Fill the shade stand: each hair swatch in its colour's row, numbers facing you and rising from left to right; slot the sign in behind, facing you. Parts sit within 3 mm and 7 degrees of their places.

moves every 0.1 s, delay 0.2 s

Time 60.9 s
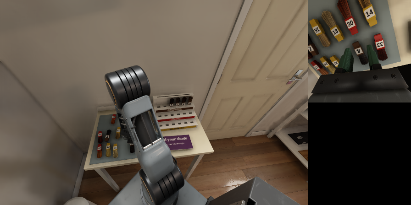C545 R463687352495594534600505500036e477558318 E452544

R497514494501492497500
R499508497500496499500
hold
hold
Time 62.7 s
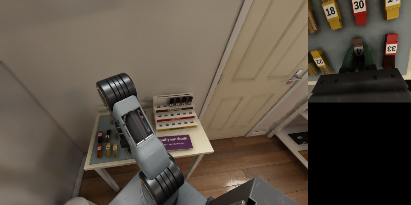C545 R460698349493593536599501516023e469567325 E452544

R504476504498507502500
R507473509496515504500
R508477510493522507500
R508484509491527511500
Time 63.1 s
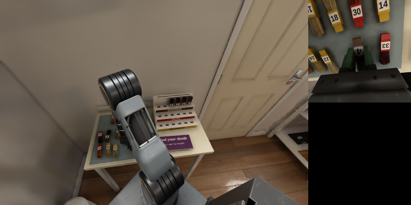C545 R462688351494594534600504505023e476559318 E452544

R508488509491529512500
R506490509491530513500
R503490510492530515500
R502490513492530517500
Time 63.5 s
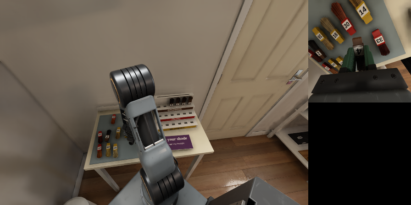C545 R465682355489597524590520460023e485555316 E452544

R502490515493531519500
R501488519494532520500
R501487522494532520500
R503486525495531521500
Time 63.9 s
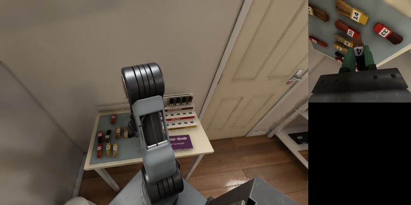C545 R466677361472594522553534422023e491554317 E452544

R507485529497531522500
R510484532499532522500
R514483534500531522500
R519483536501531523500
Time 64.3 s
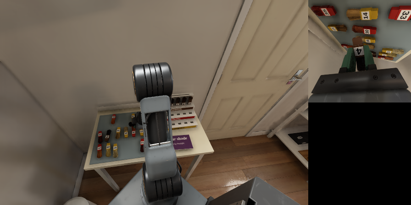C545 R469671374455583534497537407023e497554319 E452544

R525483537503531523500
R531483538504531522500
R538484537505532521500
R545486535506532521500
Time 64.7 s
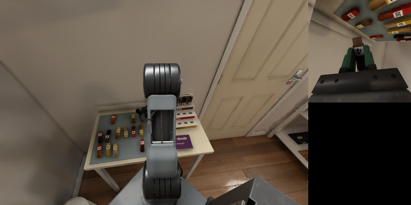C545 R480663390451564559444529423023e504556322 E452544

R551489532508531520500
R555492528509531518500
R551498521508527515500
R544503515506522511500
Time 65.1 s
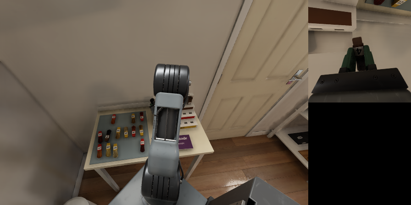C545 R502658405469543585408511461023e511560327 E452544

R530508511504515507500
R517511507503508504500
R506508503501504501500
R501503501
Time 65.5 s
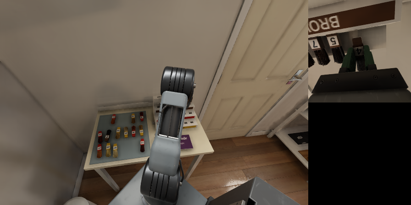C545 R516660410486534593401500485023e516565333 E452544

R499500500
hold
hold
R499501500
R499503500
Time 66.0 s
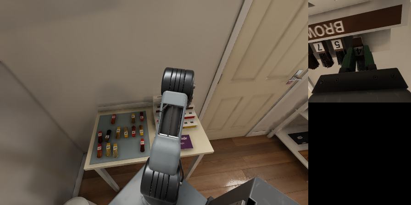C545 R517661411487534593401500486023e516566334 E452544

R500504500499500501500
R500503500
R500503500
R500505500
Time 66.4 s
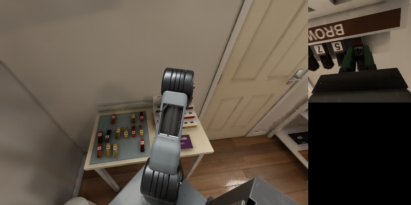C545 R517662411487534593401500486023e516567334 E452544

R500506500
R500505500
R500505500
R500506500
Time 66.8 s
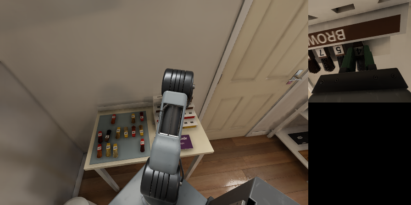C545 R517665411487534593401499486023e516568336 E452544

R500505500
R500504500500500500515
R500502500500500499509
hold
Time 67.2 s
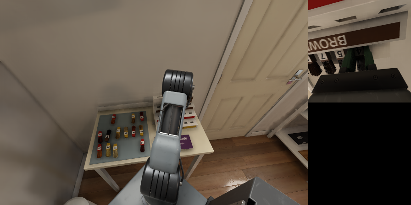C545 R517667411487534593401499486023e517570337 E452544

hold
hold
hold
hold
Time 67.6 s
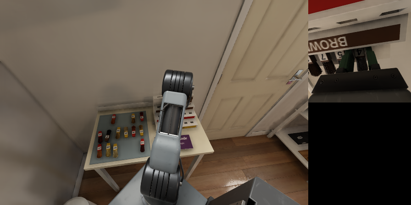C545 R517667411487535593401500486032e517570338 E452544

hold
R501496490
R500491479500498500500
R487485473502491501500
R470481473504483501504
R451483481506474500500
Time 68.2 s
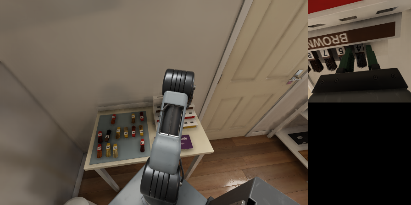C545 R516664405484534593401500483032e517566333 E452544

R437487489507466500500
R431491492506462501500
R431494489506460501500
R433498484505460500500
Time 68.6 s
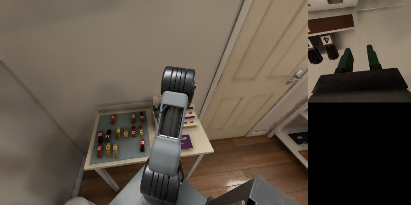C545 R493658397447527581417503444036e514564332 E452544

R437501480505459500500
R443504475504459499500
R448507472504459497500
R454510470504460496500
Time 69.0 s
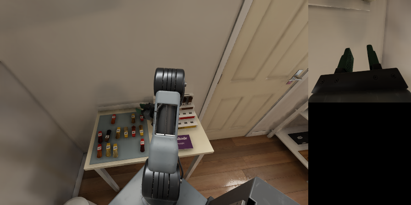C545 R465657389410522538463509407036e506569338 E452544

R460513470503460495500
R466516470503460493500
R471519472505461492500
R475521475506461490500
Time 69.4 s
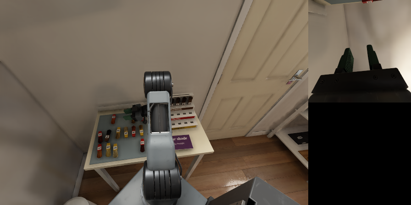C545 R446662376406529481524515404036e495576343 E452544

R479522478506462489500
R480523483508463488500
R480524488510464488500
R477525493512465487500
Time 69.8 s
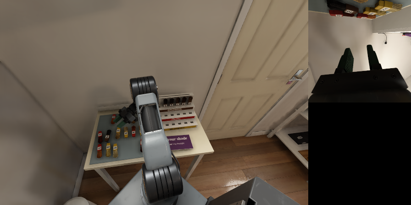C545 R435671365437545437575514435036e481585346 E452544

R474525497514467487500
R472525500514472490500
R472524500513478493500
R480521500509486496500
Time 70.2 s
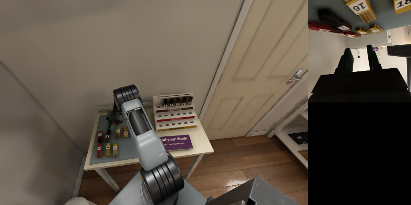C545 R424682363485567427599504484036e464597343 E452544

R490517500505493499500
R497510500
hold
hold
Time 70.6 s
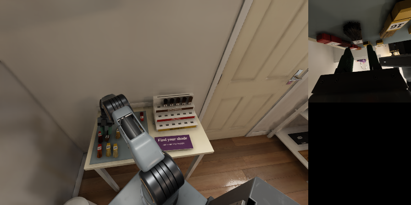C545 R417691363502575434600500503036e457604341 E452544

R500506500
R500512500
R500512500
R500509499500500500478
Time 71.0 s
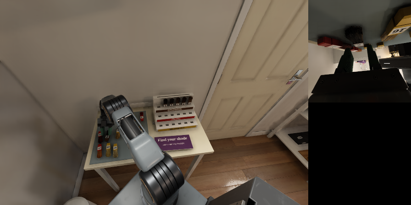C545 R417693363502575434600500503036e457606342 E452544

R500505500
R500502500
R500501500
hold
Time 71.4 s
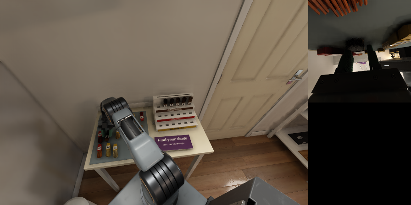C545 R417696363502575434600500503036e457608342 E452544

hold
hold
hold
R500490500
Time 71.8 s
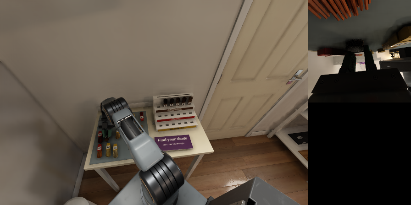C545 R417697363502575434600500503023e457608342 E452544

R502480501501500500500
R510470505505501500500
R521465510510503500500
R534467516515504500500
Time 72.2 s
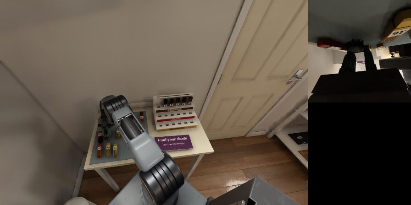C545 R419689364501577437600500502023e459600341 E452544

R544472521519504500500
R549477523522503499500
R552482523523503499500
R554485522523502499500
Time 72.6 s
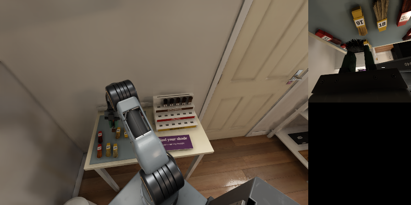C545 R437676372498592461600501496023e471577336 E452544

R556487522524501499500
R556488522525500499500
R555488521525499499500
R556488521527498499500
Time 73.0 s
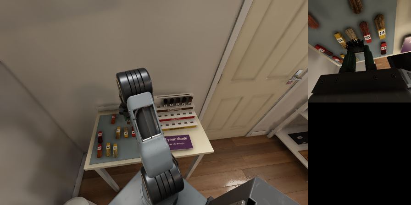C545 R461670382497600496600503495023e485562327 E452544

R556487521528497499500
R556486523530496499500
R553485525532494499500
R545487525530493499500
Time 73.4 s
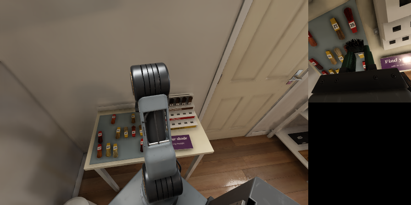C545 R486664392496592538600504501023e497554319 E452544

R538490524526493500500
R530495525521495500500
R520501523515496500500
R511506518509497500500
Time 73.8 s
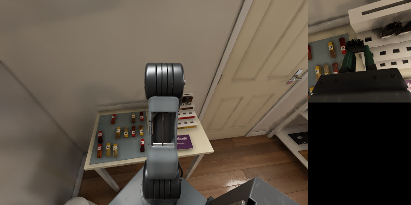C545 R502660402491571570599501512023e505554320 E452544

R505508511505499500500
R502505505
hold
hold
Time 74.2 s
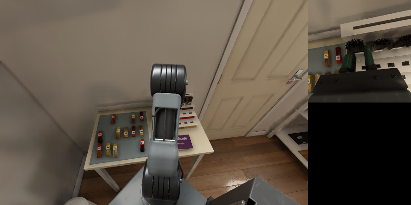C545 R505662408489564576599500514023e507558326 E452544

hold
R500501501
R500503501501500500500
R500503501
R500503500
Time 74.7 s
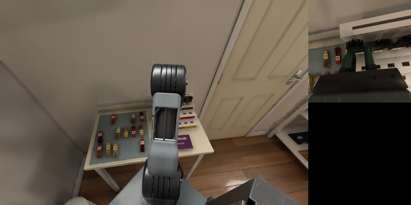C545 R505663408489564576599500514023e507559326 E452544

R500504500
R500505500
R500505500
R500505500
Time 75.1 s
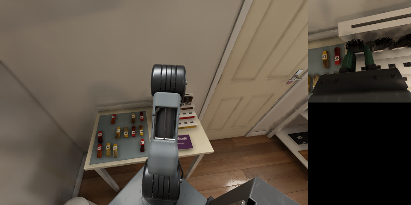C545 R505665408489563577599500514023e507560328 E452544

R500505500
R500505500
R500505500
R500504500500500500515
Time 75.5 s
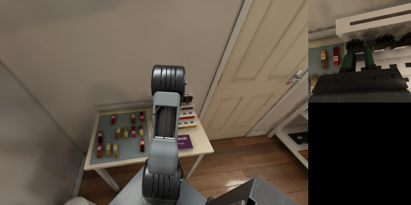C545 R505667408489563577599500514023e507561330 E452544

R500502500500500500509
hold
hold
hold
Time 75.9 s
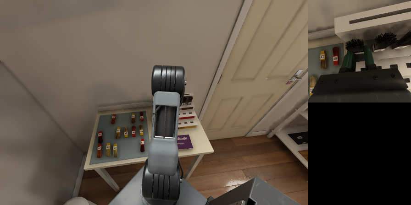C545 R505668408489563577599500514024e508562330 E452544

hold
hold
hold
hold
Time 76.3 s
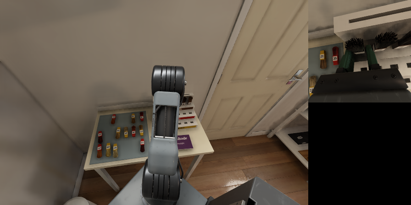C545 R505668408489563577599500514032e508562330 E452544

hold
hold
hold
hold
R501494493
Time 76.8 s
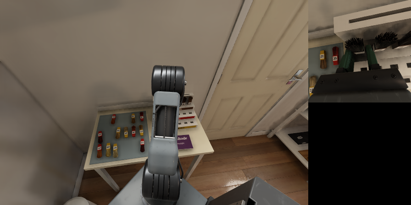C545 R505668408489563577599500514032e508562330 E452544

R502487485499501500500
R502477479496502498500
R502472476491502496504
R500476476483504494500
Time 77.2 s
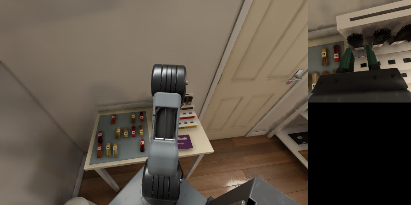C545 R506662402491565575599499513032e507556323 E452544

R499484480477506493500
R493492488473506494500
R487498496470505495500
R478505504469503497500
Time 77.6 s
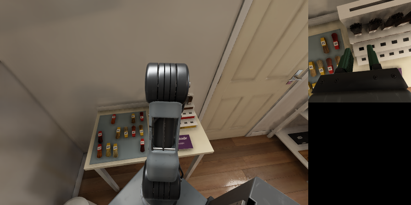C545 R506655394503586551600492506036e503550311 E452544

R471510510469502498500
R466516514471500500500
R465522516474499501500
R465529516477498502500
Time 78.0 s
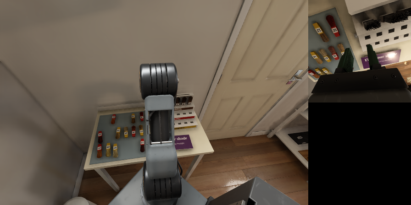C545 R494659397508599508599492507036e498559326 E452544

R466536516480498502500
R470542513483497502500
R474546510486497502500
R482543506490498501500
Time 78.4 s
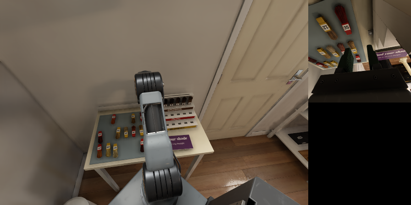C545 R479674404506597476599497512036e490581346 E452544

R488537504494499501500
R494528502497500501500
R498519502
R499509501
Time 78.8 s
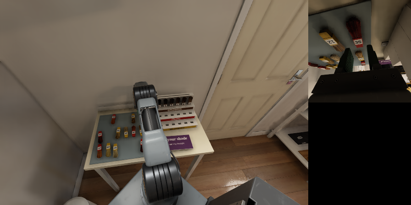C545 R473691406505593464599500514036e486600354 E452544

R500503500
hold
R500500501500499500500
hold
